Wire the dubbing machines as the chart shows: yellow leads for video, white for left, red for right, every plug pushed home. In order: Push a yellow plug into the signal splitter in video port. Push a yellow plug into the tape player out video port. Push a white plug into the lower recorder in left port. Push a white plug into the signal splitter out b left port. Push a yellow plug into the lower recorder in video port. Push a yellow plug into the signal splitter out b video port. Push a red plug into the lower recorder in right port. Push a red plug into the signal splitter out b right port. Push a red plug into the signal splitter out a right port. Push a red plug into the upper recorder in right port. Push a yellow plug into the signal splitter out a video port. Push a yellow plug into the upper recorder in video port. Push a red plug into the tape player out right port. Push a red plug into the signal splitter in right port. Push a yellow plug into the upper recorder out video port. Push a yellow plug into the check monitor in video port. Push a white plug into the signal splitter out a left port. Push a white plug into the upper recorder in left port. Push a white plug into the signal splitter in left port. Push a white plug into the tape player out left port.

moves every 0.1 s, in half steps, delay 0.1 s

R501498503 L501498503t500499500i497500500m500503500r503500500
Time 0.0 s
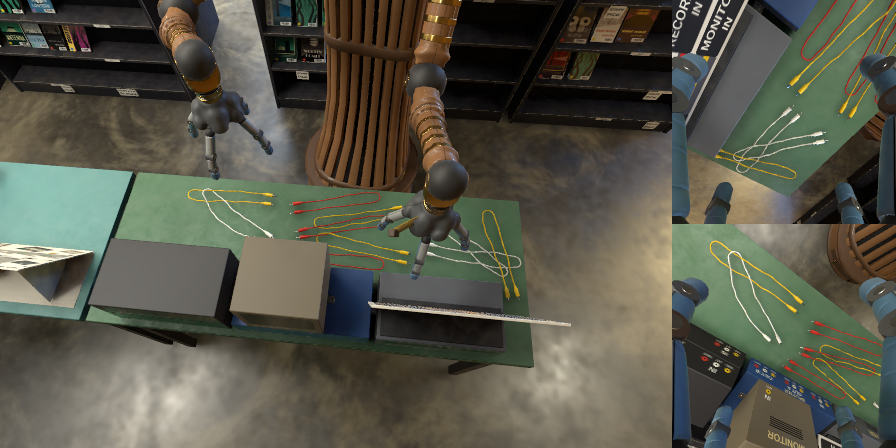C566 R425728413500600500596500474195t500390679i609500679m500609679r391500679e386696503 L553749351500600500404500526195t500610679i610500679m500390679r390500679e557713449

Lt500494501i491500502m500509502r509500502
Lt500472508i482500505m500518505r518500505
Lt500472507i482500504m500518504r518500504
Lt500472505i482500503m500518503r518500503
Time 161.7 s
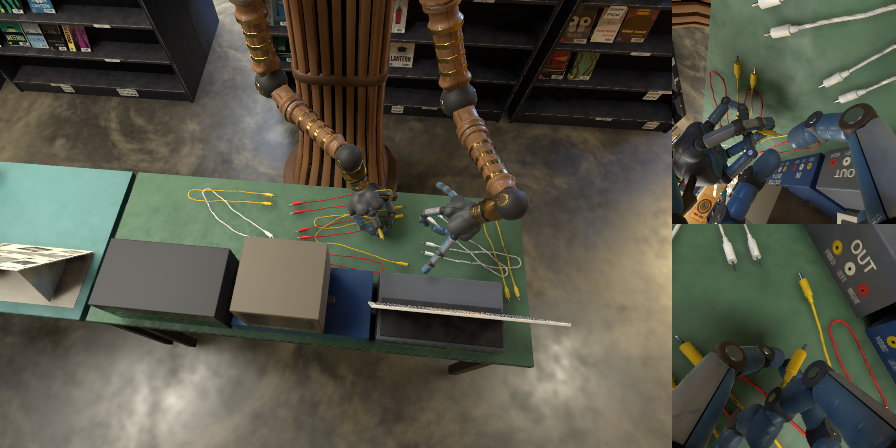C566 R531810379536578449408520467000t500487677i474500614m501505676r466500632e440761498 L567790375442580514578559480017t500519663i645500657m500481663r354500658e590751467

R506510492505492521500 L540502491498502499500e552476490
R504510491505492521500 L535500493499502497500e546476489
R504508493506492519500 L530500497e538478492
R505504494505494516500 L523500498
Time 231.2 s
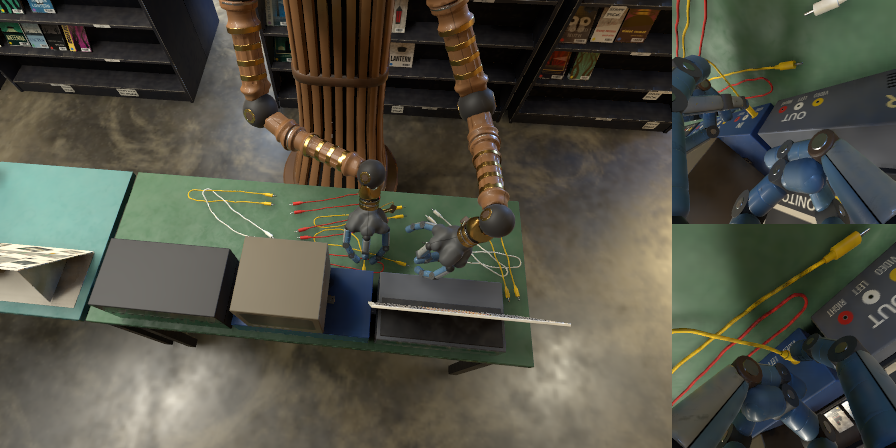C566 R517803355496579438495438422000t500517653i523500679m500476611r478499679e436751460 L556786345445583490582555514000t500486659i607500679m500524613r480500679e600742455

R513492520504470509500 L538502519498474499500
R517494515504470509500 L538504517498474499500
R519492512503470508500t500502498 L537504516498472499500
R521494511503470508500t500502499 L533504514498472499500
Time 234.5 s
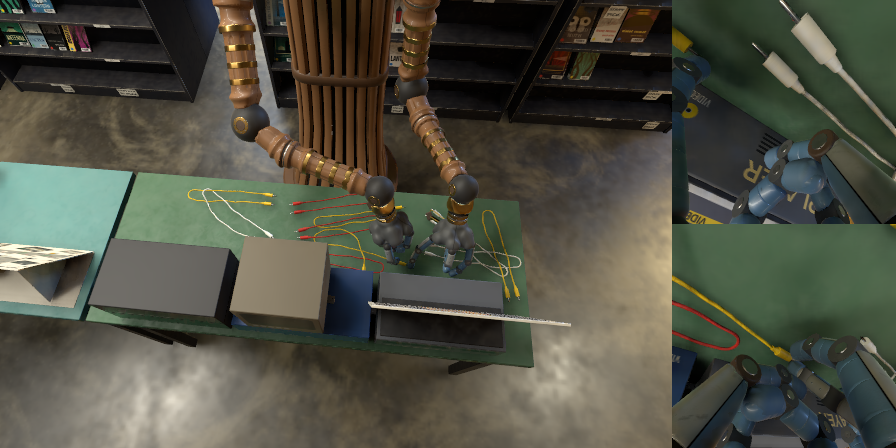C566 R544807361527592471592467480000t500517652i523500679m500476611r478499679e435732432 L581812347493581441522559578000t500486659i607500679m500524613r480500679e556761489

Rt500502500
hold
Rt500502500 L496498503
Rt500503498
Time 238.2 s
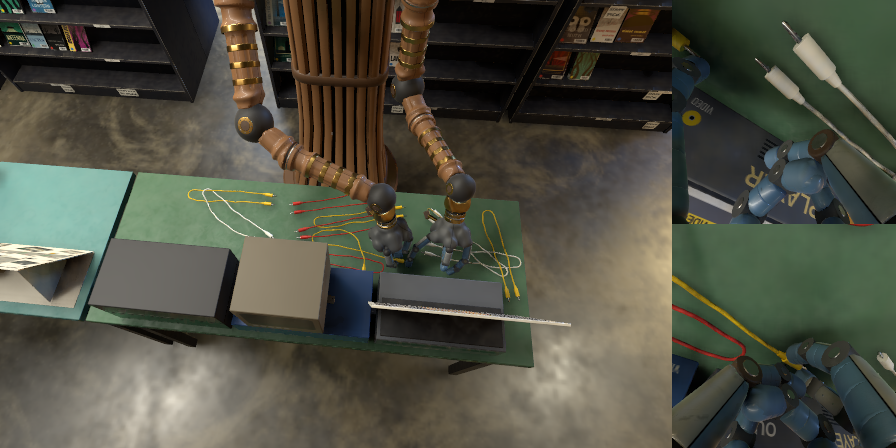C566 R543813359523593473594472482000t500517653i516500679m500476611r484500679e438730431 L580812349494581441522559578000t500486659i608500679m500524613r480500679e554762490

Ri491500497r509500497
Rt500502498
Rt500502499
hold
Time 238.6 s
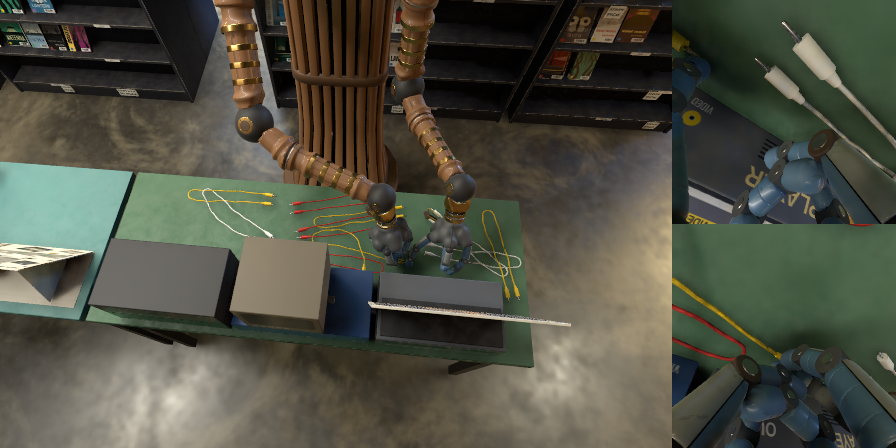C566 R543813359523593473594472482000t500517652i508500677m500476611r492500677e438730431 L580812349494581441522559578000t500486659i607500679m500524613r480500679e553762490

Rt500502499
Rt500502499
Rt500502500
Rt500502500
Rt500503498i507500501r493500501
Rt500504495
Ri507500501r493500501
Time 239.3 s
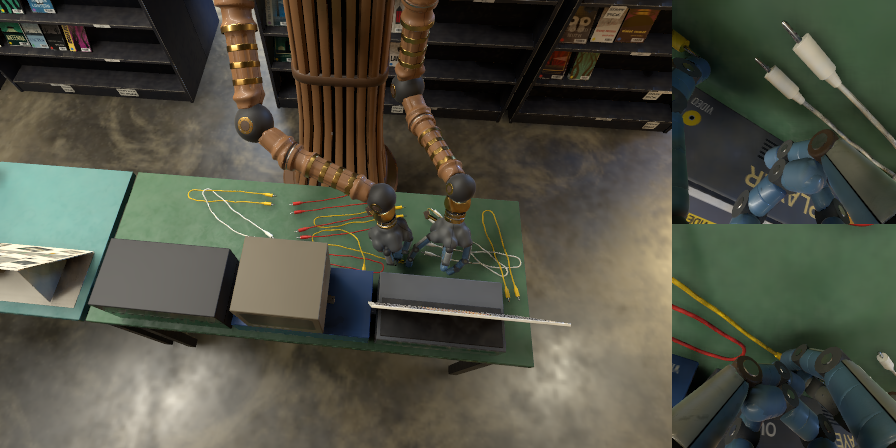C566 R543813359523593473594472482000t500515656i509500677m500476611r491500677e438730431 L580812349494581441522559578000t500486659i607500679m500524613r480500679e554762490

Rt500504494i508500501r492500501
Ri508500501r492500501
hold
hold
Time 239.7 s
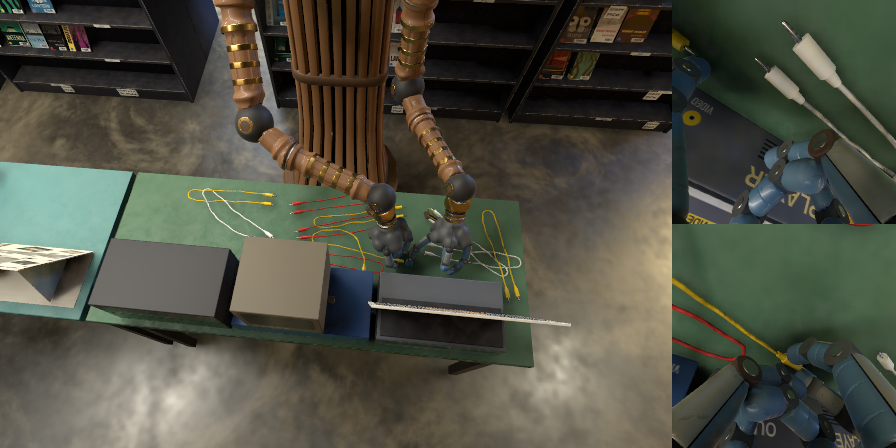C566 R543813359523593473594472482000t500517652i519500678m500476611r481500678e438730431 L580812349494581441522559578000t500486659i607500679m500524613r480500679e554762490

Rt500502498
Rt500502499
hold
Rt500502499
Rt500502499
Rt500502500
Rt500502500 L499494502
L501488503
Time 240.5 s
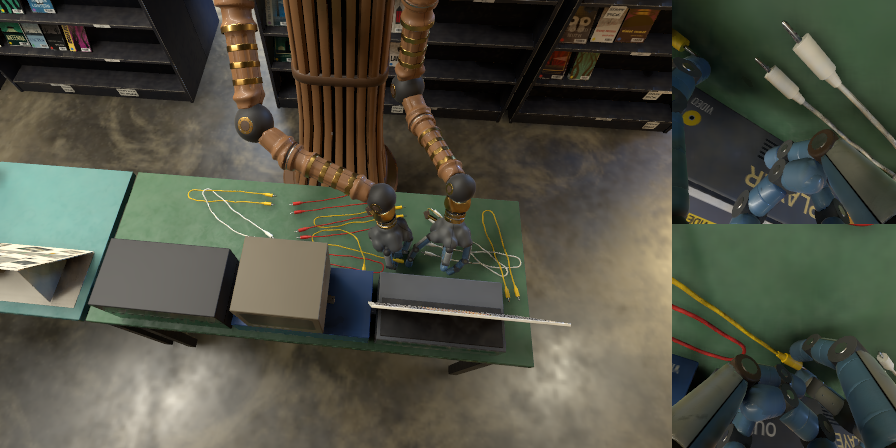C566 R543813359523593473594472482000t500516655i522500679m500476611r478500679e438730431 L580812349494581441522559578000t500486659i607500679m500524613r480500679e554762490

Rt500504495 L501486503
L501484503
Rt500504494 L501486503
hold
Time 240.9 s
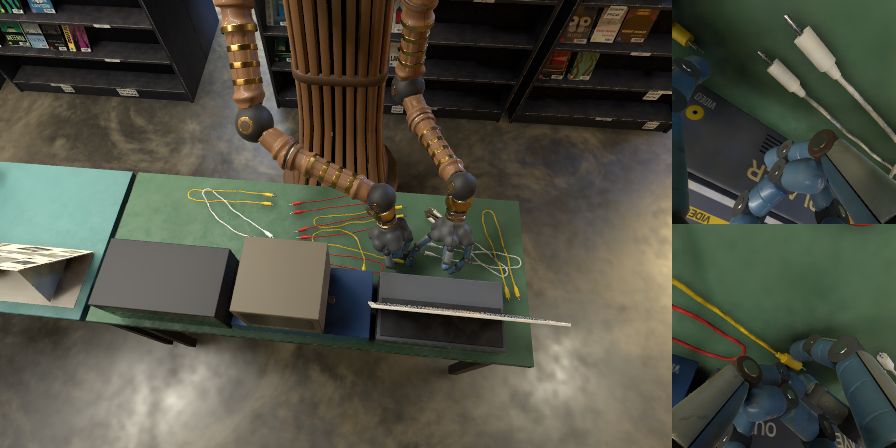C566 R543813359523593473594472482000t500516654i522500679m500476611r478500679e438730431 L580810349494581441522559578000t500486659i607500679m500524613r480500679e554762490

hold
hold
R496496500504498500500 L496498504500498500500
R494494499508494502500t500502498 L493500510
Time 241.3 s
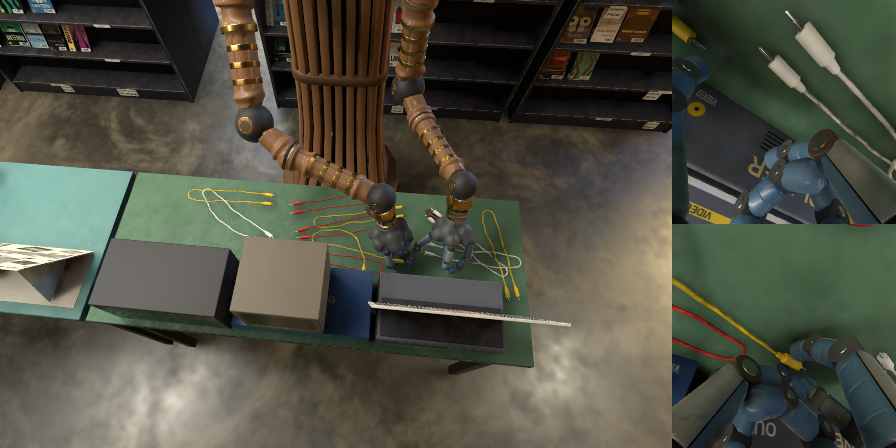C566 R543813359523594473594472482000t500517652i522500679m500476611r478500679e438730431 L580809349494581441522559578000t500486659i607500679m500524613r480500679e554762490

R494494499510494503500t500502499 L494502513500496500500
R495498502511494501500 L496500512
R493500501511494501500t500502500 L497500510501498498500
R496500500508496502500t500502500 L496500509501498498500
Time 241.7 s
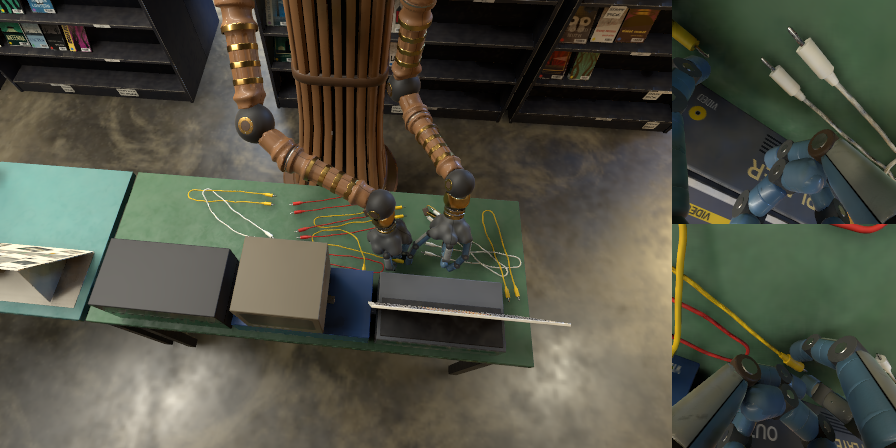C566 R541813358522596481595475484000t500517653i522500679m500476611r478500679e439728428 L580810351495581441520559579000t500486659i607500679m500524613r480500679e551762492

R497500501504498500500t500502500
Rt500503498
Rt500504495
hold
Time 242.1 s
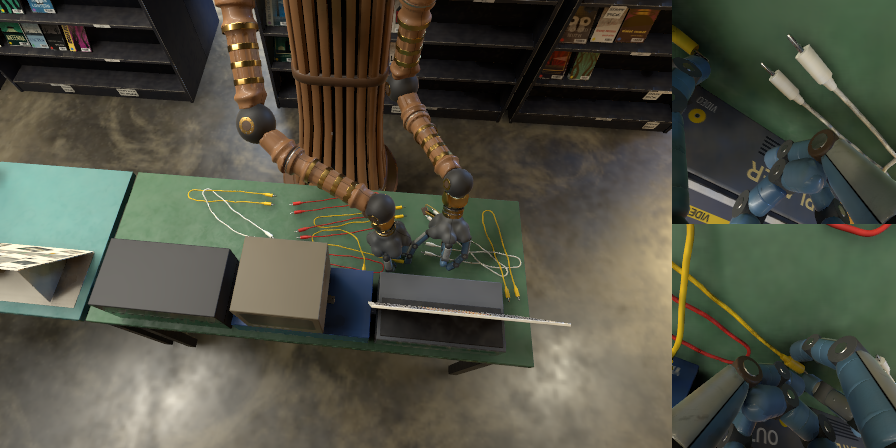C566 R541813358522596485596475485000t500516655i522500679m500476611r478500679e440726427 L579810352496581441519558579000t500486659i607500679m500524613r480500679e549762492

Rt500504494i497500500r502500500
hold
Ri498500500
hold
Rt500502498
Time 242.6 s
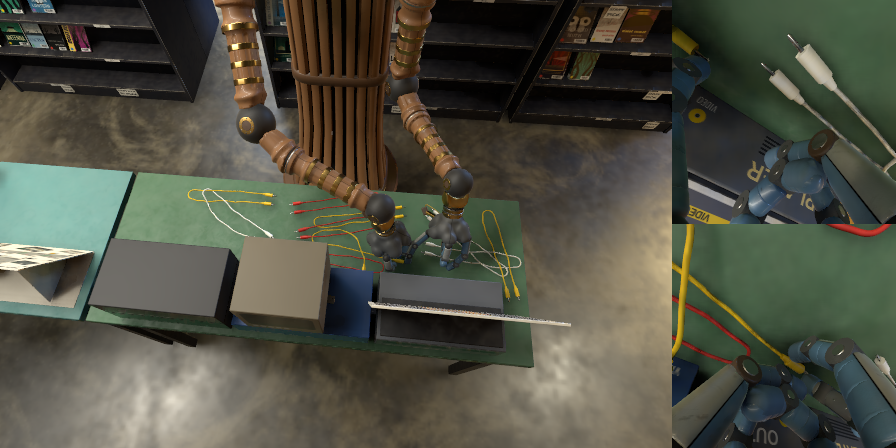C566 R541813358522596485596475485000t500517652i520500679m500476611r480500679e440726427 L579810352496581442519558579000t500486659i607500679m500524613r480500679e549762492

Rt500502499
hold
Rt500502499
Rt500502499
Rt500502500
Rt500502500
Rt500503498
Rt500504495
hold
R498498504499498502500t500504494 L497502501
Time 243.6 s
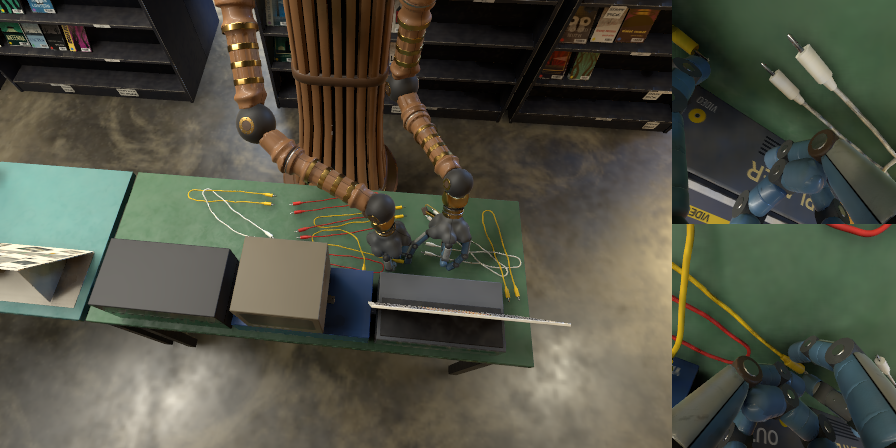C566 R541813358522596485596475485000t500516654i520500679m500476611r480500679e440726427 L579810352496581441519558579000t500486659i607500679m500524613r480500679e549762492

R497498505 L496504500
L497504501
L498504504
Rt500502498 L498506504
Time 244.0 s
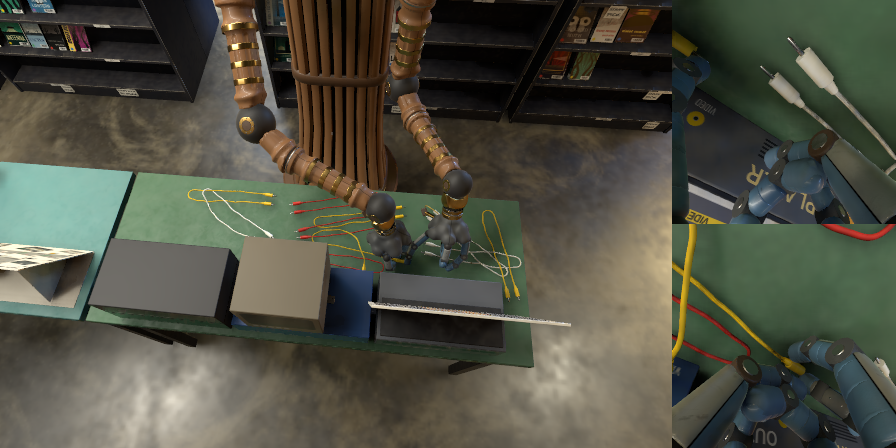C566 R541813359522596484596476486000t500517652i520500679m500476611r480500679e440726427 L579811351496581442519558579000t500486659i607500679m500524613r480500679e549762492

Rt500502499 L496506503
Li500502500
Rt500502499
Rt500502499 Li501504500
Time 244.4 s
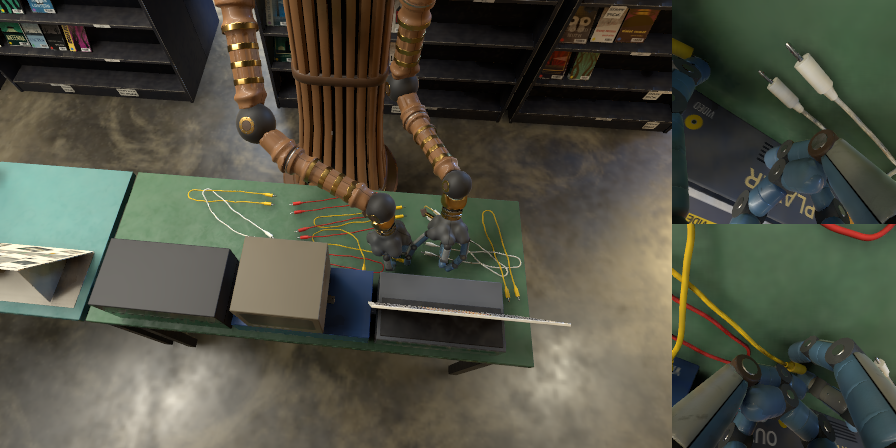C566 R541813359522596484596476486000t500517653i520500679m500476611r480500679e440726427 L579812351496581441519558579000t500486659i607499679m500524613r480500679e549762492

Rt500502500 Li501505500
Rt500502500i493500499r507500499 Li501506500
Li502506500
Rt500504495i493500499r507500499 L499500502499500497500
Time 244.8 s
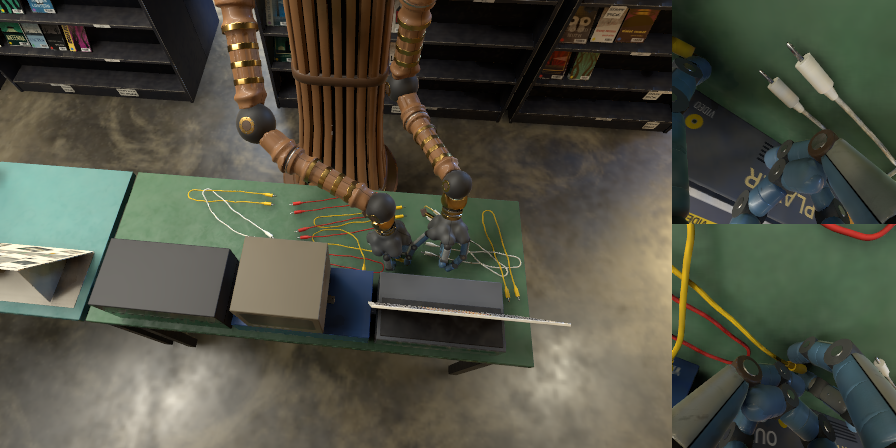C566 R541813359522596484596476486000t500515656i517500679m500476611r483500679e440726427 L579812351495581441519558579000t500486659i607500679m500524613r480500679e549762492

Ri491500498r508500498 Li502505499
Rt500504494i491500497r509500498 Li500502499
Rr507500498 Li499500499
Li498498499
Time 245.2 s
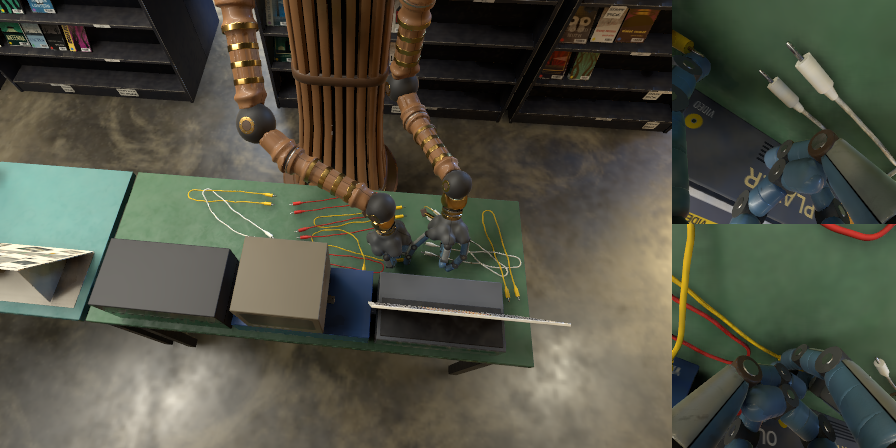C566 R541813359522596484596476486000t500517653i508500677m500476611r491500677e440726427 L579812351495581441519558579000t500486659i609502678m500524613r480500679e549762492

Li496496500
Li495495501
Rt500502498 Li496496502
Rt500502499 Li500501501
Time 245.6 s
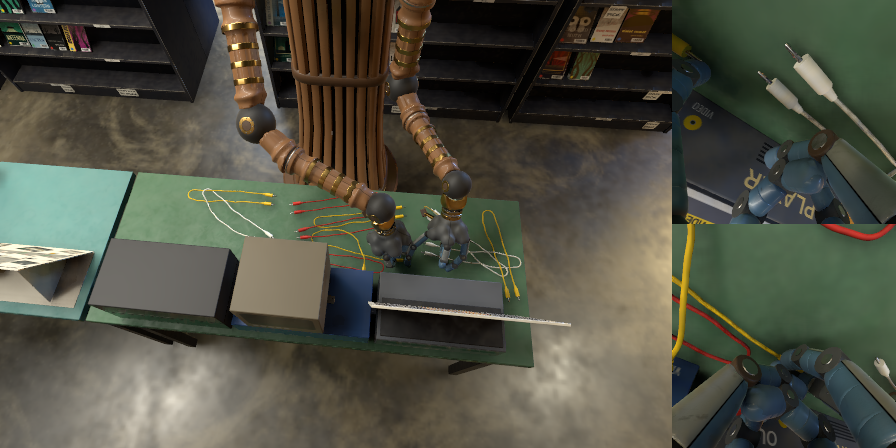C566 R541813359522596484596476486000t500517652i508500677m500476611r492500677e440726427 L579813351496581441519558579000t500486659i605497678m500524613r480500679e549762492

Li502503500
Rt500502500 Li503503500
Rt500502500 Li504505500
Rt500502500 Li504506500
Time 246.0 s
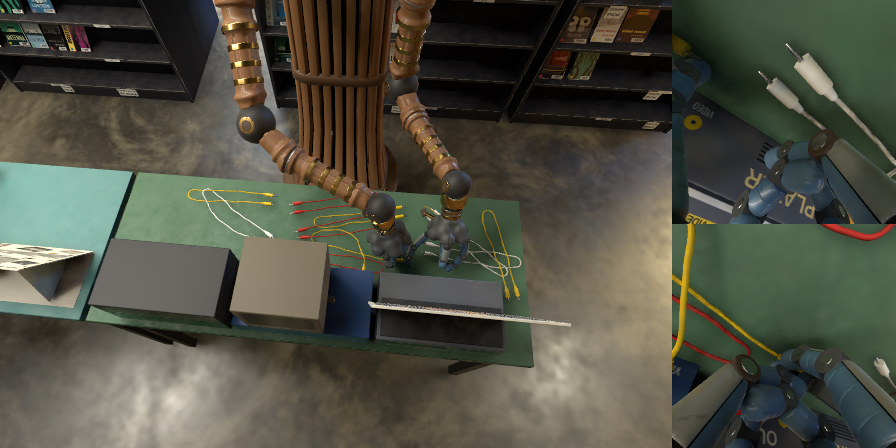C566 R541813359522596484596476486000t500516654i508500677m500476611r492500677e440726427 L579813351496581441519558579000t500486659i607499679m500524613r480500679e549762492

Rt500503498i507500501r493500501 Li504506499
Rt500504495 Li502506499
Ri507500501r493500501 Li499504499
Rt500504494i507500501r492500501 Li499502499
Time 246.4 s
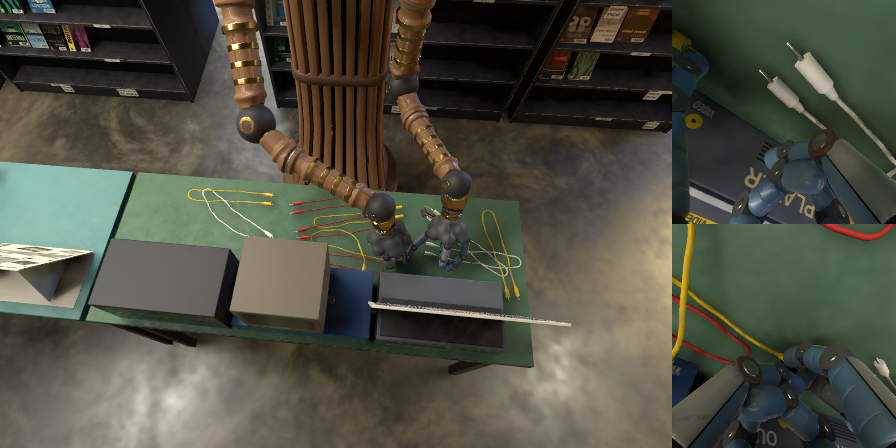C566 R541813359522596484596476486000t500516655i514500678m500476611r487500678e440726427 L579812351496581441519558579000t500486659i610502678m500524613r480500679e549762492

Li498499500
Rr496500501 Li494497501
Li492496502
Rt500502498 Li491496503
